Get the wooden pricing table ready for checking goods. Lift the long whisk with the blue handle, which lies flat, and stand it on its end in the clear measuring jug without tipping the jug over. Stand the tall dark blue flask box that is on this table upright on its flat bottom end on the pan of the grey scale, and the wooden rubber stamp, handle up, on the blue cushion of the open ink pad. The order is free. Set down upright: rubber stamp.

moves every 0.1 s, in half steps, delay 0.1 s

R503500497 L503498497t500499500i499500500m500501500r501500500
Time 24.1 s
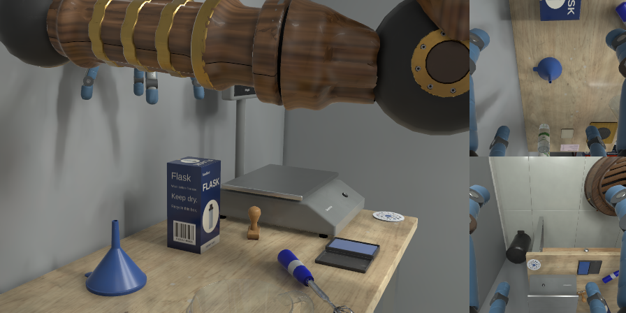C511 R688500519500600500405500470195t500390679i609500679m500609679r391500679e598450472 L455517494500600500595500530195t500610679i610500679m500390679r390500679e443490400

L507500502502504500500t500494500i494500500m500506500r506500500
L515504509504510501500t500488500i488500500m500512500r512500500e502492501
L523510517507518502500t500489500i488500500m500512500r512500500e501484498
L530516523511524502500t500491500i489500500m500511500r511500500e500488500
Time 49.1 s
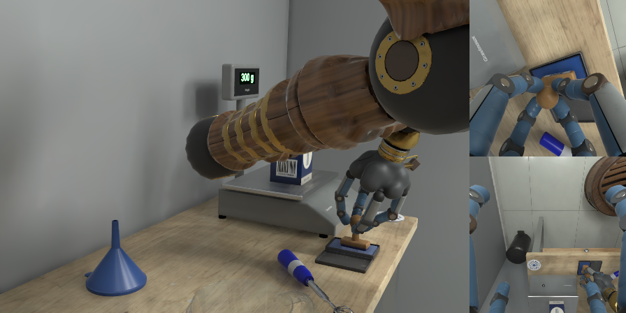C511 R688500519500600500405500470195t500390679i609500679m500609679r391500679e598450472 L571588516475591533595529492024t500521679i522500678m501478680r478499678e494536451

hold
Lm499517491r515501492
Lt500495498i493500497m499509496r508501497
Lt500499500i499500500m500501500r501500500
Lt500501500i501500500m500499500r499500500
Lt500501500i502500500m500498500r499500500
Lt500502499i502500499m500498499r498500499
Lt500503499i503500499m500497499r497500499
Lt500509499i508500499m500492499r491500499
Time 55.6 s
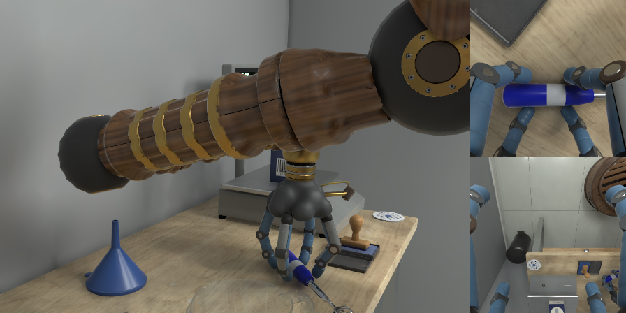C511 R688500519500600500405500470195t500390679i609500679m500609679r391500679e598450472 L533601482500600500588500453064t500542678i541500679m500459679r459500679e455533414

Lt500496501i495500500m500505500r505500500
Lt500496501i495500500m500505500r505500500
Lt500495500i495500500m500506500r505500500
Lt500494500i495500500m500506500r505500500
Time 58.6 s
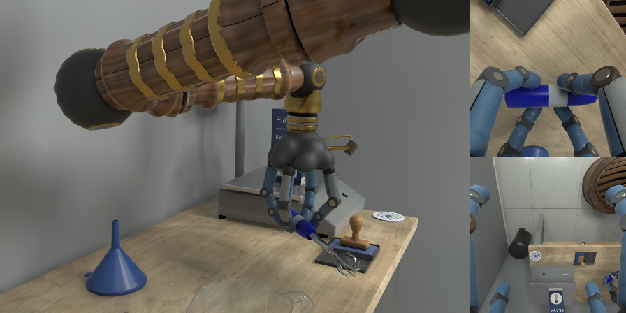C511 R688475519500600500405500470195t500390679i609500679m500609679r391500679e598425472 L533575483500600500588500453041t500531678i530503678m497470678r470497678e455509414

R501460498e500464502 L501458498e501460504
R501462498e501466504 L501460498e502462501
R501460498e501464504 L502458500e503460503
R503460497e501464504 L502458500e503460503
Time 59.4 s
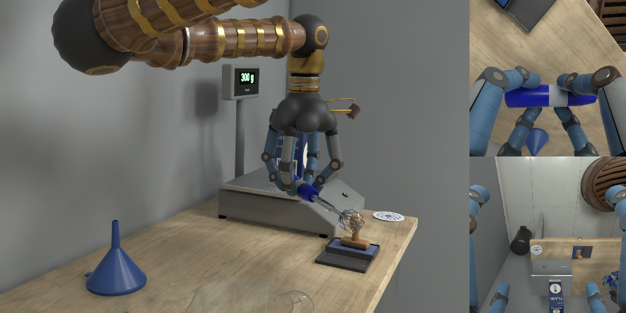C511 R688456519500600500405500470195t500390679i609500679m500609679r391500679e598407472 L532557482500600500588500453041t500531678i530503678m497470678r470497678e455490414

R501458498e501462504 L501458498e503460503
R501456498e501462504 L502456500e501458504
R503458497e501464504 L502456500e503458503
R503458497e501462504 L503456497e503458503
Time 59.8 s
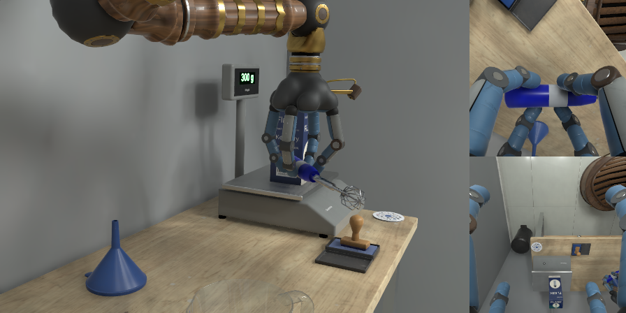C511 R688447519500600500405500470195t500390679i609500679m500609679r391500679e598397472 L532548483500600500588500453041t500531678i530503678m497470678r470497678e455481414

R503458497e501462504 L503456497e502458501
R503456497e501460504 L501456498e502458501
R503458497e501462504 L501456498e502458501
R501464498e499464504 L501462498e503460503
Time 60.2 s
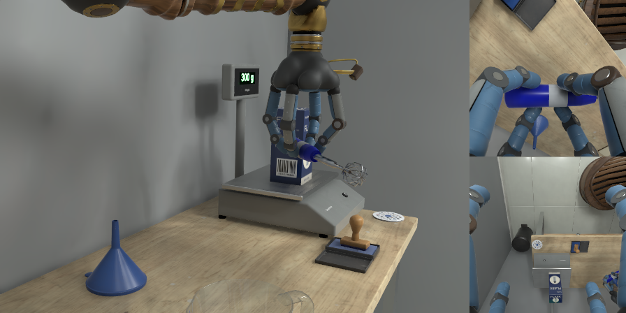C511 R688437519500600500405500470195t500390679i609500679m500609679r391500679e598388472 L532538482500600500588500453041t500531678i530503678m497470678r470497678e455471413

R501472498e499470504 L502470500e503466503
R501478498e499482504 L502478500e503476503
Re501494504 L501486498e501488504
R503494497 L501494498
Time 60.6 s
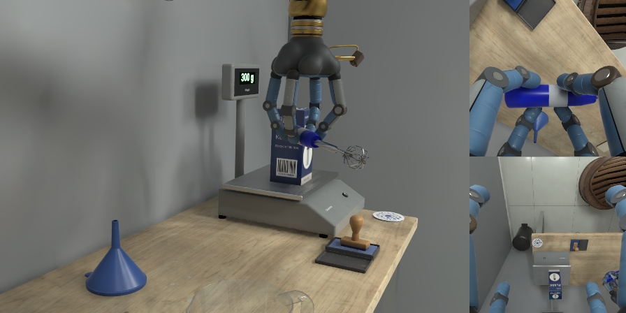C511 R688433519500600500405500470195t500390679i609500679m500609679r391500679e598383472 L532534483500600500588500453041t500531678i530503678m497470678r470497678e455466413

R503496497
hold
hold
L503478495
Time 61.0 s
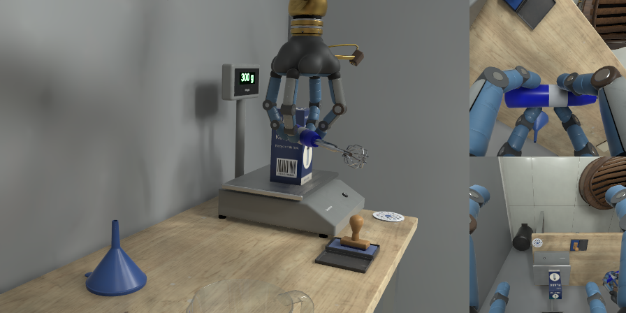C511 R688433519500600500405500470195t500390679i609500679m500609679r391500679e598382472 L532534483500600500588500453041t500531678i530503678m497470678r470497678e455466413

L500458492501502498500t499490495m513515493
L494454475508510492500
L487460456515520486500
L485468448520524481500t499490495e459514399
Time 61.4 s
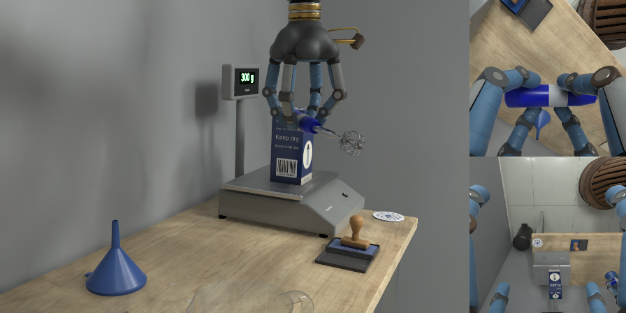C511 R688433519500600500405500470195t500390679i609500679m500609679r391500679e598382472 L531525478506600506584498446041t500531677i530503678m497470678r470497678e450465404

L485476446520524481500t499490495e463518390
L482482445518524481500t499490495e472524385
L483484447518524481500t499490495e478530376
L483486449520524479500t499490495e491536370
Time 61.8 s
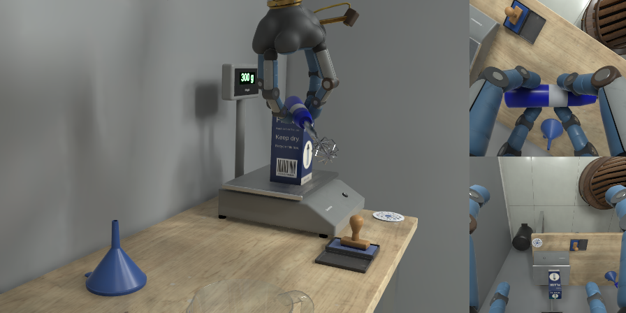C511 R688433519500600500405500470195t500390679i609500679m500609679r391500679e598382472 L528521466522596519572497431041t500531677i530503678m497470678r470497678e443470377

L483488447520524481500t499490495e499534369
L484488444518524481500t499490495e508530372
L486486444518524481500t499490495e518530378
L487486446518524481500t499490495e525530385
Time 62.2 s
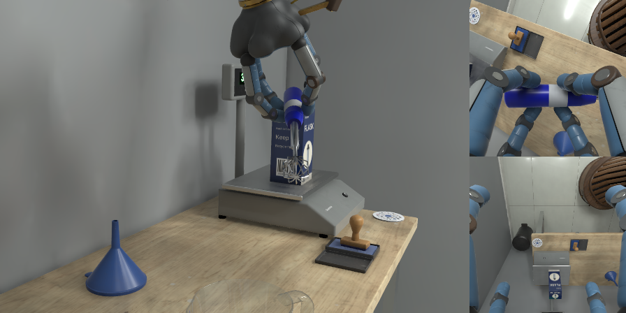C511 R688433519500600500405500470195t500390679i609500679m500609679r391500679e598382472 L524518455540587528557499418041t500531677i530503678m497470678r470497678e445477347

L485488448518524481500t499490496e532530393
L484486450518524481500t499490496e536530403
L484486450520524481500t499490496e540528412
L485488448518524481500t498490495
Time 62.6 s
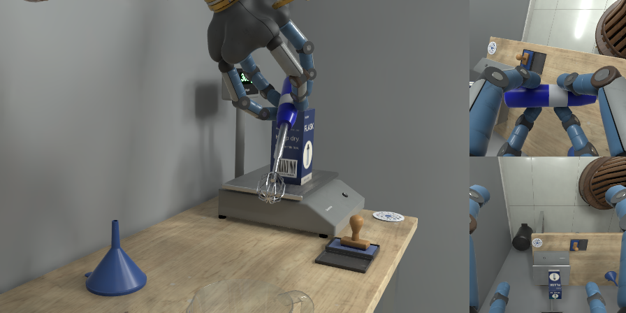C511 R688433519500600500405500470195t500390679i609500679m500609679r391500679e598383472 L521515444558575532542506409041t500531678i530503678m497470678r470497678e454484323

L487488448516524482500t498490495
L490492461513520486500t498490495
L495494472510514489500t498490495e509492477
L497496478506512492500t498490495e474434478
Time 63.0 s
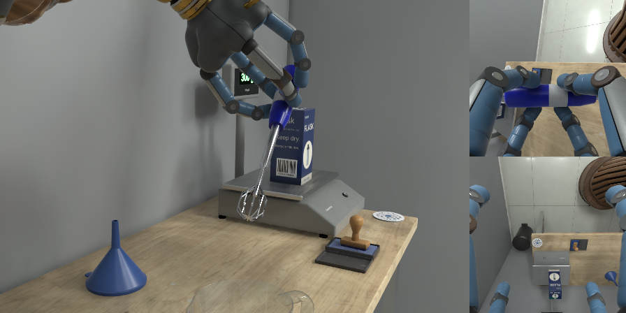C511 R688433519500600500405500470195t500390679i609500679m500609679r391500679e598383472 L519512435570564531530513405041t500531677i530503678m497470678r470497678e461487311

L495498479504510493500t498490495e457400477
L494498477506510492500t498490495e462400480
L491494465512514489500t498490495e469394483
L487492456515520486500t498490496e472392486
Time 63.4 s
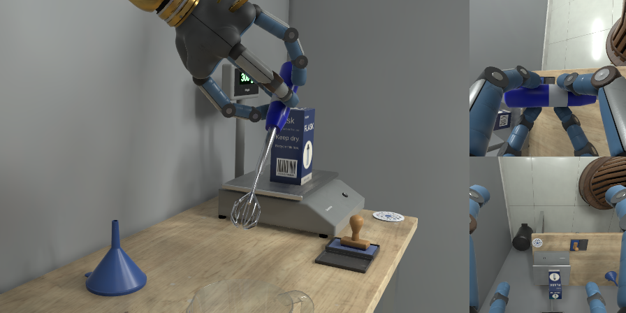C511 R688433519500600500405500470195t500390679i609500679m500609679r391500679e598383472 L517512430577558528522517404041t500531677i530503678m497470678r470497678e453464306

L484492450519522483500t498490496e482414492
L484492450520524481500t498490496e487442499
R504500499 L484492450520524481500t498490495e492466502
L483494449520524481500t498490495e493478506
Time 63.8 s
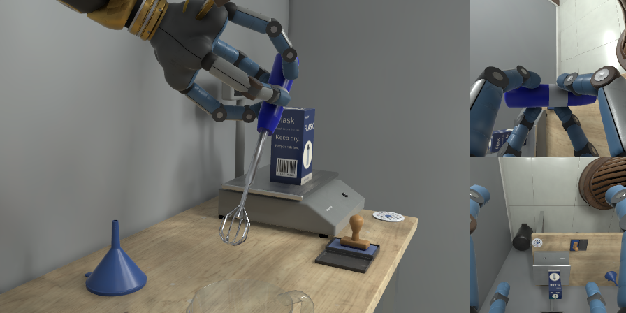C511 R688433519500600500405500470195t500390679i609500679m500609679r391500679e598382472 L513510419588542521509530405041t500531678i530503678m497470678r470497678e451450303

L485494448520526481500t498490495e495496505
L487492448520526483500t498490495e497510511
L487494448520526483500t498490495e498518509
L487494448518526481500t498490495e498526511
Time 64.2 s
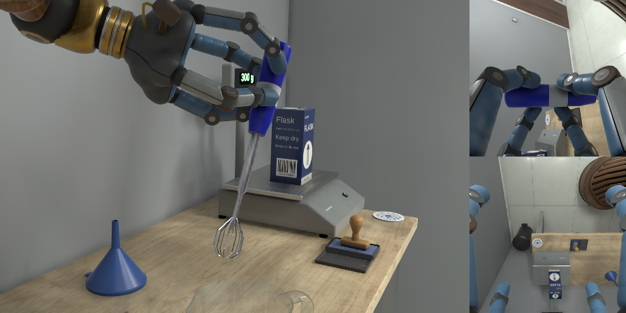C511 R688433519500600500405500470195t500390679i609500679m500609679r391500679e598383472 L509508407596527510497545411041t500531677i530503678m497470678r470497678e451450303

L490494449518528481500t498490496e498532515
L488492449520528481500t498490496e499536515
L488492449520526481500t498490496e499532515
L488494449519526483500t498490495e493516520
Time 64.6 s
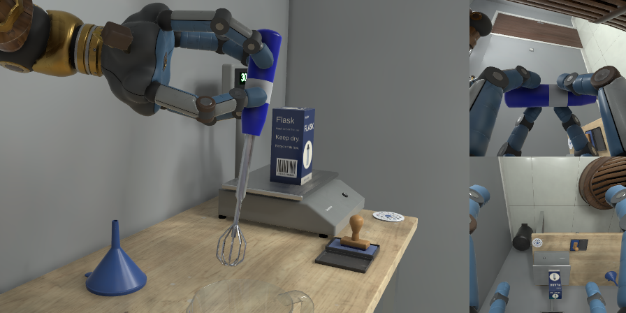C511 R688433519500600500405500470195t500390679i609500679m500609679r391500679e598382472 L506506395599512495489559420041t500531678i530503678m497470678r470497678e452457303

L489498453517526486500t498490495e484498527
L492502459515522486500t498490495e479490534
L497508470512516489500t498490495e479486534
L501512479507512494500t498490495e483492531
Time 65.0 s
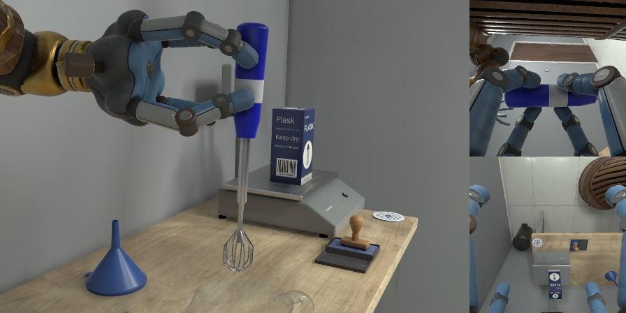C511 R688433519500600500405500470195t500390679i609500679m500609679r391500679e598382472 L503506386598503482485569429041t500531677i530503678m497470678r470497678e449455308

L502510489503508497500t498490495e489498521
L503504495t498490496
Lt498490496
Lt498490496
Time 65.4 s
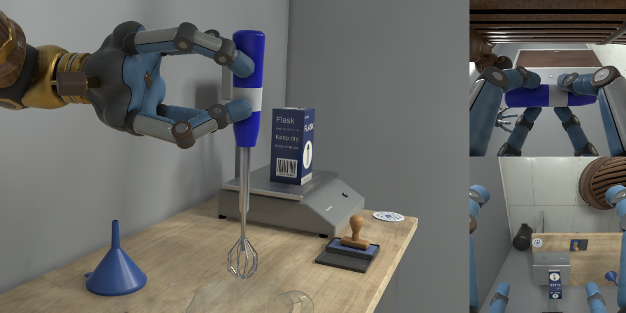C511 R688433519500600500405500470195t500390679i609500679m500609679r391500679e598382472 L503508385598501479484571431041t500531678i530503678m497470678r470497678e448455310

L503498497t498490495
Lt498490495
L504502499t498490495
L504518499t498490495
L503540497t498490496
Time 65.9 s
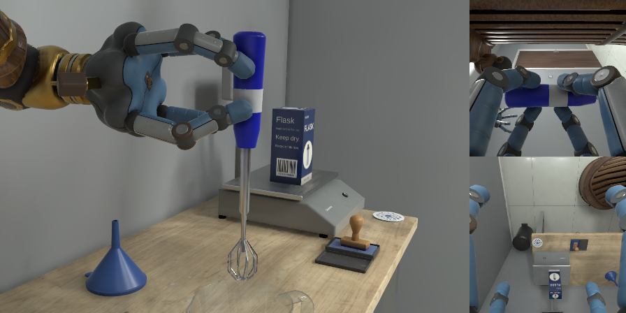C511 R688433519500600500405500470195t500390679i609500679m500609679r391500679e598382472 L503509385598502479484571431041t500531677i530503678m497470678r470497678e448456311

L503564497499500502500t498490496e501540520
L503580497t498490496e500544527
L504584499t498490495e503550528
L504580499t498490495e505552528
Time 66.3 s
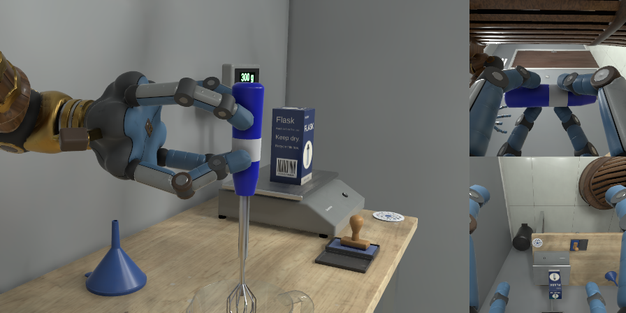C511 R688433519500600500405500470195t500390679i609500679m500609679r391500679e598382472 L503526385598501479484570430041t500531678i530503678m497470678r470497678e449466315

L504576499t498490495e507550527
L504572499t498490495e507546527
L503562497t498490495e506538525
L503548497t498490496e505530521
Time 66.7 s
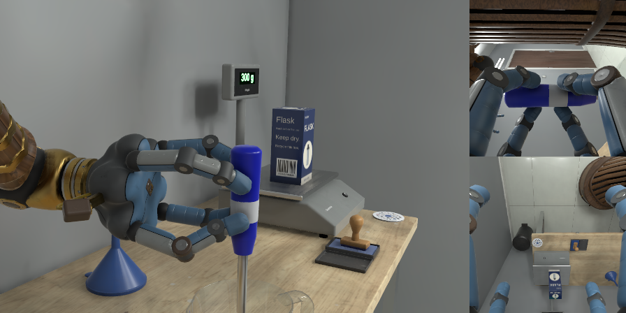C511 R688433519500600500405500470195t500390679i609500679m500609679r391500679e598383472 L503542385598501479484570430041t500531677i530503678m497470678r470497678e451476320

L504534499t498490496e504520516
L504522499t498490496
L503510497t498490495
Lt498490495
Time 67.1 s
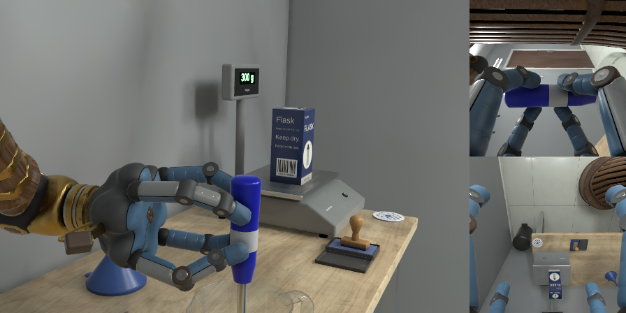C511 R688433519500600500405500470195t500390679i609500679m500609679r391500679e598382472 L503548385598502479483570430041t500531678i530503678m497470678r470497678e452480322

Lt498490495
Lt498490495
L502498500t498490495
L502502500t498490496
L502508500t498490496
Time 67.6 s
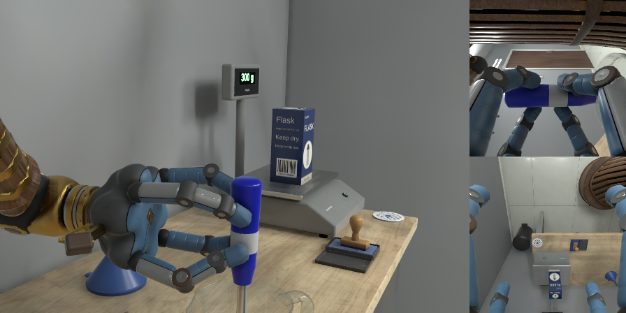C511 R688433519500600500405500470195t500390679i609500679m500609679r391500679e598382472 L503548385598502479483570431041t500531677i530503678m497470678r470497678e452480322

L502508500t498490496
L504508499t498490495
L503498497t498490495
Lt498491495
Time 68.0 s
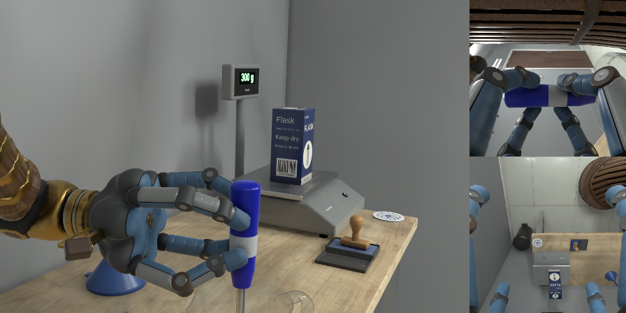C511 R688433519500600500405500470195t500390679i609500679m500609679r391500679e598382472 L503550385598502479483570430041t500530677i531502678m497469678r471497677e452481322

Lt498490496
Lt498490496
Lt498490496
L504498499t498490495
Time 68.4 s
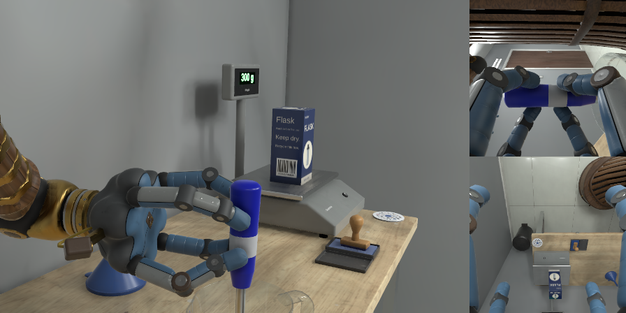C511 R688433519500600500405500470195t500390679i609500679m500609679r391500679e598383472 L503549385598502479483570430041t500531677i531502678m497470678r471497678e452481322

Lt499495498i492496497m504509497r508504497
Lt500499500i499499500m501501500r501501500
Lt500501500i501500500m500499500r499500500
Lt500502500i502499500m501499500r499501500
Lt500502500i503499500m501498500r498501500
Lt500503500i503499500m502497500r498501500
Lt500509500i509498500m503490500r489503500
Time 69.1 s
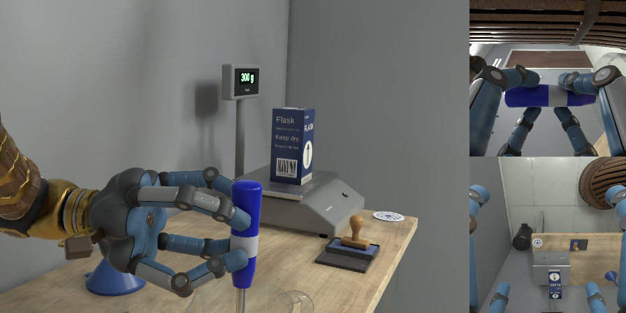C511 R688433519500600500405500470195t500390679i609500679m500609679r391500679e598383472 L503549385598502479483570430047t500533678i533503678m496467679r468496678e452481322

Lt500517500i515498500m503483499r483503500
Lt500519501i518498501m502481500r480503501
Lt500513501i515499501
hold
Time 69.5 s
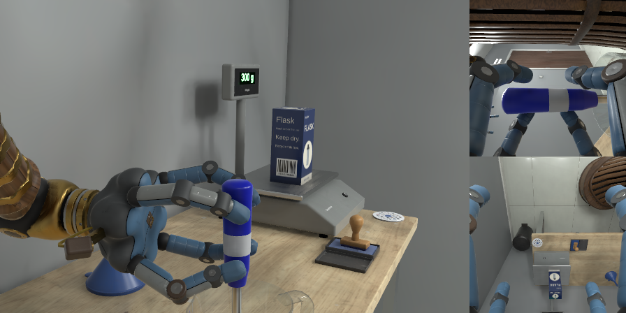C511 R688433519500600500405500470195t500390679i609500679m500609679r391500679e598382472 L503549385598502479483570431081t500552679i549501678m499450678r451499679e452481322

Li504499500r496501500
hold
hold
hold
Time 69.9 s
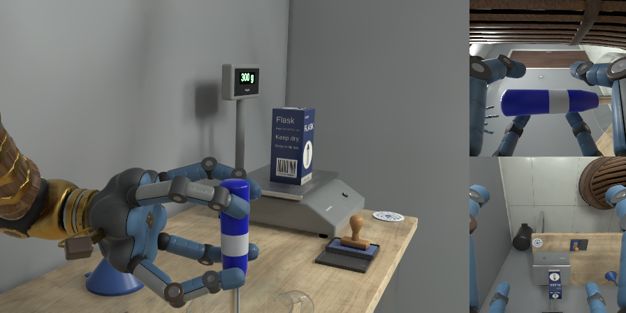C511 R688433519500600500405500470195t500390679i609500679m500609679r391500679e598382472 L503549385598502479483570431089t500555679i555500679m499446679r445500679e452481322

hold
hold
hold
hold
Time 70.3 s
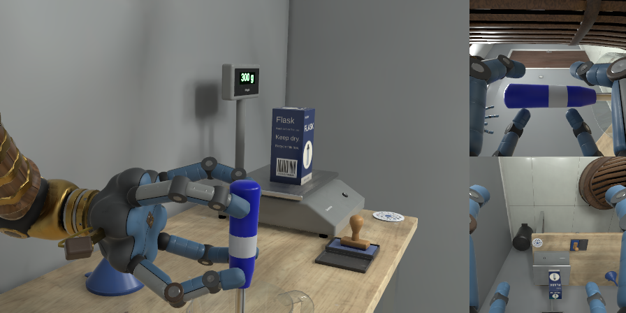C511 R688433519500600500405500470195t500390679i609500679m500609679r391500679e598382472 L503549385598502479483570431089t500555679i555500679m499446679r445500679e452481322

hold
hold
hold
hold
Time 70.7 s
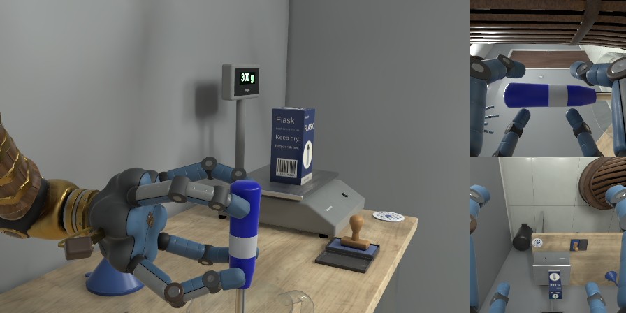C511 R688433519500600500405500470195t500390679i609500679m500609679r391500679e598382472 L503549385598502479483570431089t500555679i555500679m499446679r445500679e452481322

hold
hold
hold
hold
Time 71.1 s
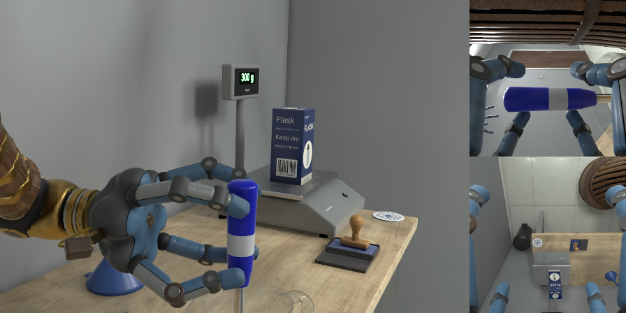C511 R688433519500600500405500470195t500390679i609500679m500609679r391500679e598382472 L503549385598502479483570431089t500555679i555500679m499446679r445500679e452481322

hold
L486494503
L467488508
L449480510
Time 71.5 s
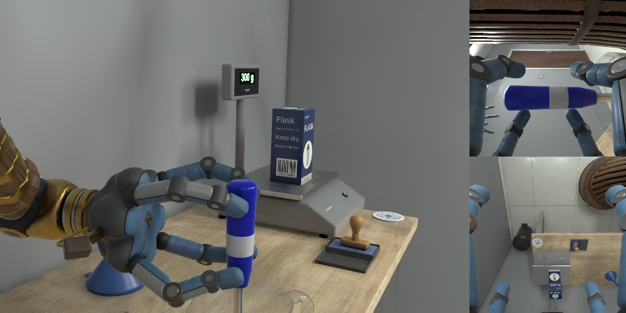C511 R688433519500600500405500470195t500390679i609500679m500609679r391500679e598382472 L501549386598502479483570430089t500555679i555500679m499446679r445500679e452480323

L437472511e480480529
L441456510e477468524
L449436510e479460513
L458418506e480452503
